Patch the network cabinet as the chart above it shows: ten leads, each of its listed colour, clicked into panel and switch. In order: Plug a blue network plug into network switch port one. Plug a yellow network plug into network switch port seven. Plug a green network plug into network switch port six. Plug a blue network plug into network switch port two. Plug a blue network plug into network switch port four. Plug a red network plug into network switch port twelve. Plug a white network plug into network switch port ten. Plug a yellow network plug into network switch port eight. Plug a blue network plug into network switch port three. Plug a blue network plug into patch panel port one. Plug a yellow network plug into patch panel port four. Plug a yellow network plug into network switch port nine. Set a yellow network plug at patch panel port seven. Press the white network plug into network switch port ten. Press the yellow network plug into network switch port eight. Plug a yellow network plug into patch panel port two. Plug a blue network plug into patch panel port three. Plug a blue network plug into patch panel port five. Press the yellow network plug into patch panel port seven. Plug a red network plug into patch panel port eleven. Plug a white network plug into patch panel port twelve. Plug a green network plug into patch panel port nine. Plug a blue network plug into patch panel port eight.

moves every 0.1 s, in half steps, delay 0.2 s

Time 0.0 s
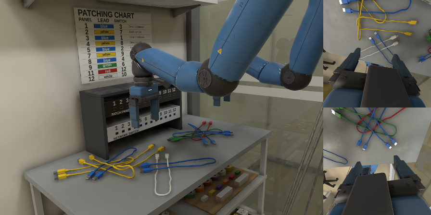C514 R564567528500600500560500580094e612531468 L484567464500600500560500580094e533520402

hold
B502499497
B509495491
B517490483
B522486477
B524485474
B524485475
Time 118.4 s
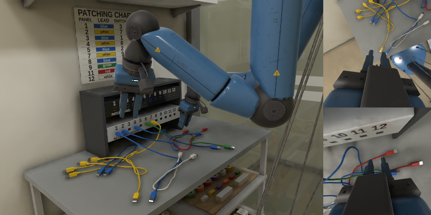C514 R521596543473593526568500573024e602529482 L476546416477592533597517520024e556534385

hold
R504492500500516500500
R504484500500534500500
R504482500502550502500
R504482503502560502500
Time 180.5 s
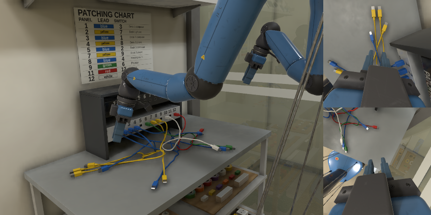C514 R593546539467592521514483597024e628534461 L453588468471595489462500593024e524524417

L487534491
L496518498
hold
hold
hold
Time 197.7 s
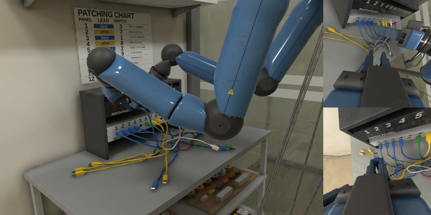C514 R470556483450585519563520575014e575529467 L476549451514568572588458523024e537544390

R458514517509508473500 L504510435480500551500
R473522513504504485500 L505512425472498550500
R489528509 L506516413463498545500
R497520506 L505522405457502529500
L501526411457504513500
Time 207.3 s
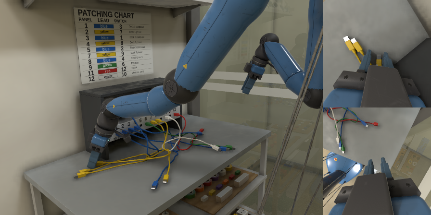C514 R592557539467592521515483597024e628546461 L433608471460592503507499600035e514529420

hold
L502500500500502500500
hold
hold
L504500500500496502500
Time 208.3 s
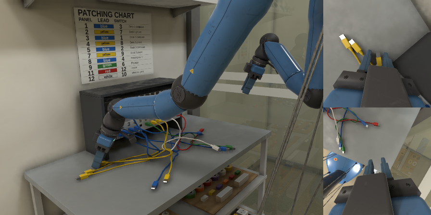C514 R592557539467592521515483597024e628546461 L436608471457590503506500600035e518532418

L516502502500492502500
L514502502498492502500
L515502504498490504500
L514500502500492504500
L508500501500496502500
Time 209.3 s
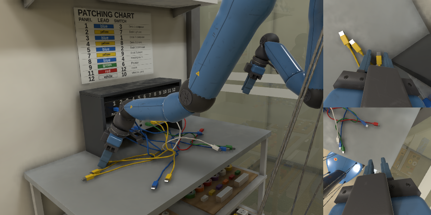C514 R592557539467592521515483597024e628546461 L441608472450587497494500600035e522534418

L506502501501506492500
L508502501501508492500
L510502501501508492500
L510502501501508492500
L508502501499508492500
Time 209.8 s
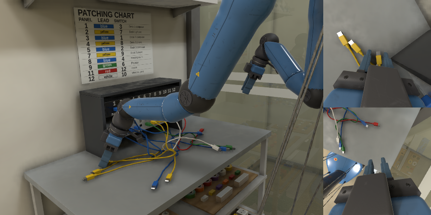C514 R592557539467592521515483597024e628546461 L442608472455590500500500600035e522534417

L508502501499508492500
L508500501499508492500
L506500501499504494500
hold
hold
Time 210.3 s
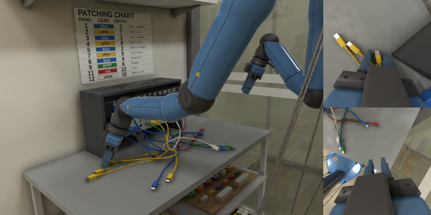C514 R592557539467592521515483597024e628546461 L444608472462592502507500600035e522534416

hold
L502500500502496500500
L504500500504490498500
L506498499505488495500
L506498499506490497500
L504498500506490497500
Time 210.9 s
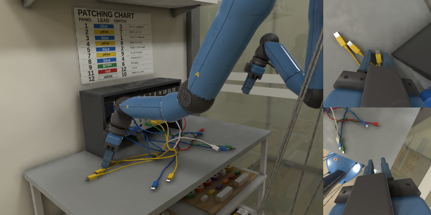C514 R592557539467592521515483597024e628546461 L445608472463593502502498600035e522534416

L504500502506490497500
L504500502504490498500
L504500502504490498500
L504500502506488497500
L504500500506488497500
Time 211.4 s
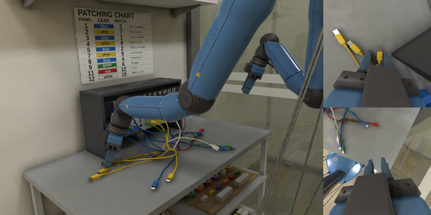C514 R592557539467592521515483597024e628546461 L446608472465594503491493599035e522534416

L506500499506490497500
L506502499506490497500
L506502501504490498500
L506500501504490498500
hold
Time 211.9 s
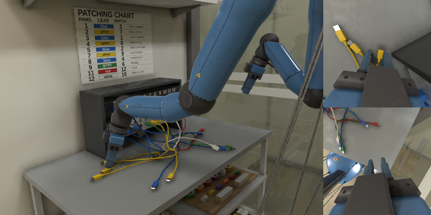C514 R592557539467592521515483597024e628546461 L447608472467594504482489598035e522535416

L502502502502498500500
hold
hold
hold
L500502504500510500465
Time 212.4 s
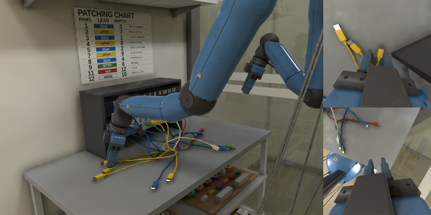C514 R592557539467592521515483597024e628546461 L447608472467594505478488597035e523535415

L501502506500518500500
L497502506502522500500
L495502507502520500500
L497502504500512500500
hold
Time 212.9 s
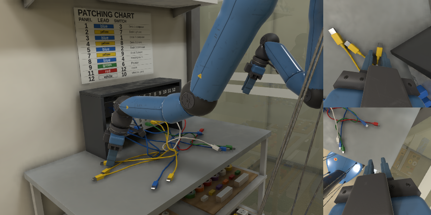C514 R592557539467592521515483597024e628546461 L447608474468594510493487599015e523535414

hold
hold
L500472500
L500442500500504500500
L500414500498514502500
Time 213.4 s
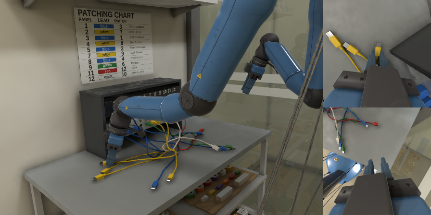C514 R592557539467592521515483597024e628546461 L447605474468594510494487599014e523536414

L502394500497526504500
L508384501495536507500
L518384502493542507500
L529386505493546509500
L537390510495548509500
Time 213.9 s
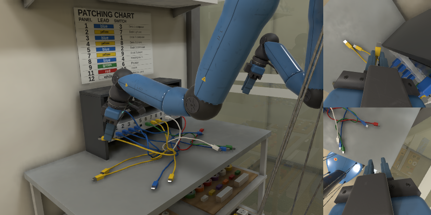C514 R592557539467592521515483597024e628546461 L449577474467593516521491597014e526537411

L546396517495548509500
L556404528497546510500
L570426544497542510500
L578450561499536508500
L570484582498522504500
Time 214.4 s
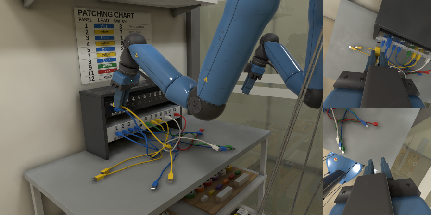C514 R592557539467592521515483597024e628546461 L466549482468590528564499577014e529538413

L556516594
L533542591500502500500
L511554577
L496552547
L488540522
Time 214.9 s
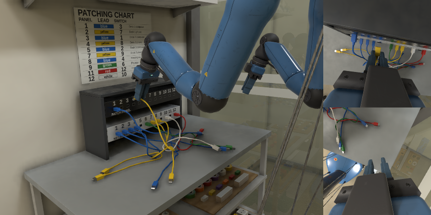C514 R592557539467592521515483597024e628546461 L476556504469590529569501572014e532535423

L487522508
hold
hold
hold
L492504503500500498500
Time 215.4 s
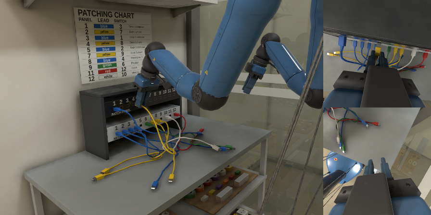C514 R592557538467592521515483597024e628546461 L476561505469590529569500572014e531534423

L496504500498500496500
L496504498495498495500
L496504498493498493500
L494500499493500493500
L494500499493500493500
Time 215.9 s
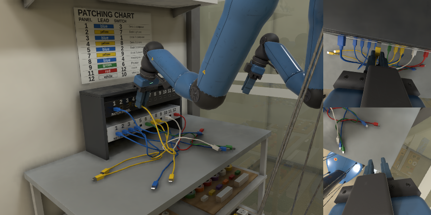C514 R592557539467592521515483597024e628546461 L476561505473593526569500572014e530533425

L494500499
hold
hold
hold
L494498503500498500500
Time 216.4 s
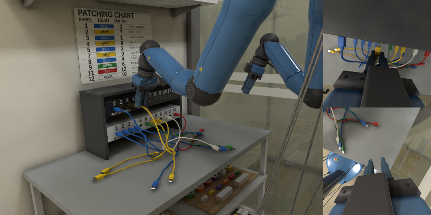C514 R592557539467592521515483597024e628546461 L476561505476594523569500572014e529532427

L491496507
L487498512
L484500514
L482500514
L480500517
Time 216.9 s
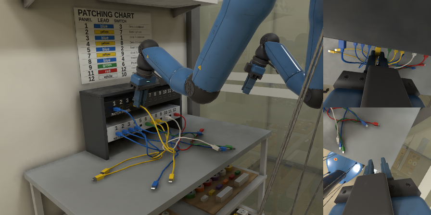C514 R592557538467592521515483597024e628546461 L474561507477595522569500573014e527530429

L484500514
L485500510
L493500505
L498500500
L500500498
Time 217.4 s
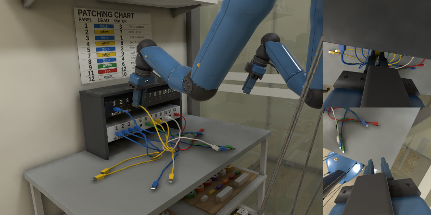C514 R592557538467592521515483597024e628546461 L473561507477595522569500573014e526529430

hold
hold
L498500500500500500514
L498500500500500500510
hold
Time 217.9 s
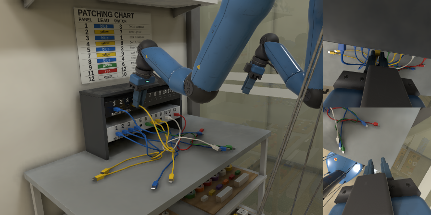C514 R592557539467592521515483597024e628546461 L473561507477595523569500572014e527530429

hold
hold
hold
L502496498
L505474495500498500500
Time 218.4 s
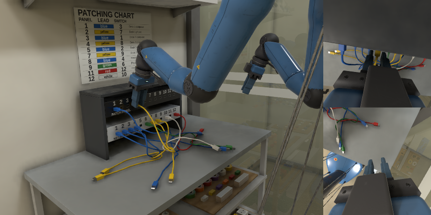C514 R592557539467592521515483597024e628546461 L473561507476594523569500573024e527530429

L505450489502494500500
L490426481504478503500
L472412469507462505500
L454422455511450507500
L441442443513444509500
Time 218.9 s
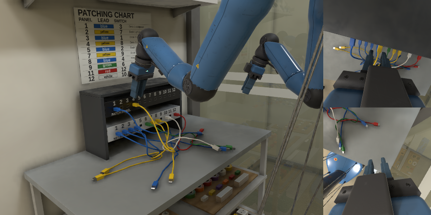C514 R592557539467592521515483597024e628546461 L471546503471593522556498583024e525529430

L442468432513442509500
L449490426511440507500
L462512422506440503500
L472530421504440502500
L479546424504440500500
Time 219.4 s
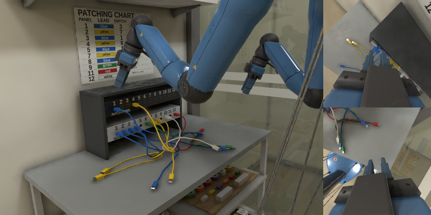C514 R592557539467592521515483597024e628546461 L457539484456589510503490599024e523531425

L483558429502440498500
L488572431500440496500
L492584434497442494500
L491594443495452493500
L488598453495464493500
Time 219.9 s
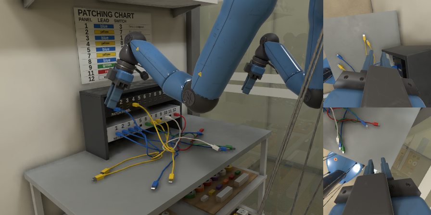C514 R592557539467592521515483597024e628546461 L453557464459590486448490585024e525535417

L489604461493480493500
L492606467493494493500
L493600475495500495500
L492588483500502496500
L490566487
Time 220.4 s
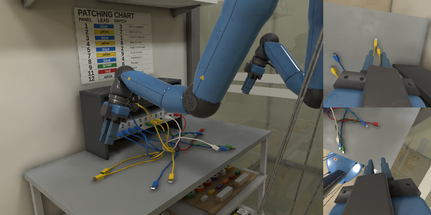C514 R592557539467592521515483597024e628546461 L450585453469591474433499575024e525537413

L491542489
L493518495
hold
L500498502
hold
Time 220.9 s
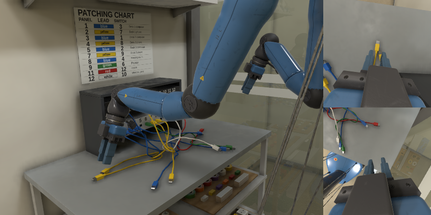C514 R592557539467592521515483597024e628546461 L448596451470592474434499575024e524537412

hold
hold
L491516491498496500500
L482534484498494500500
L480538484498494500500
L482534486
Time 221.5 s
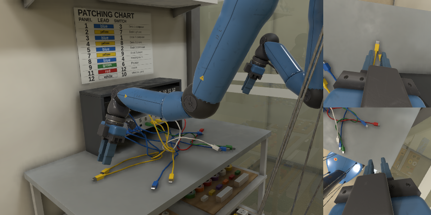C514 R592557539467592521515483597024e628546461 L446599450470591473432500574024e522536413

L487530490
L491524493
L502514500
L511506507
hold
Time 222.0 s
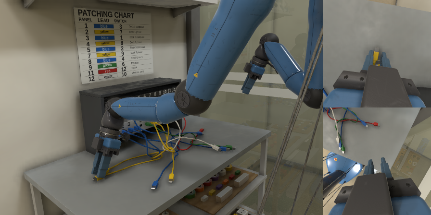C514 R592557539467592521515483597024e628546461 L443607447471591472431500572024e519534414

L502500502
hold
hold
hold
L505500505
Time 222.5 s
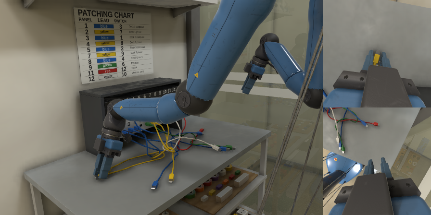C514 R592557539467592521515483597024e628546461 L444608448471591472431500572024e520534414

L511498511
L511498511
L511500509
L507500505
L502500502
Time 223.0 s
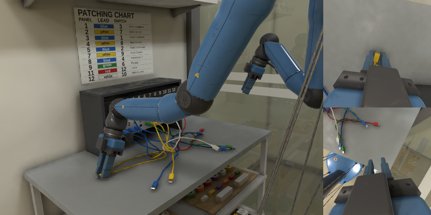C514 R592557539467592521515483597024e628546461 L446608450470591472431500573024e521534415

hold
hold
hold
L500500500500500500476
hold
hold
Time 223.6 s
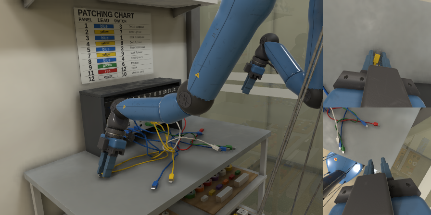C514 R592557539467592521515483597024e628546461 L446608450470591472431500573024e521534415

hold
hold
hold
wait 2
L509496489
L520492480
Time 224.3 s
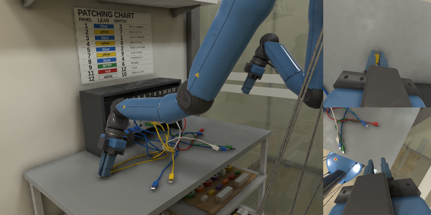C514 R592557539467592521515483597024e628546461 L446608450470591472431500573014e521534415

L521498475
L517504478
L509504487
L502502496
hold
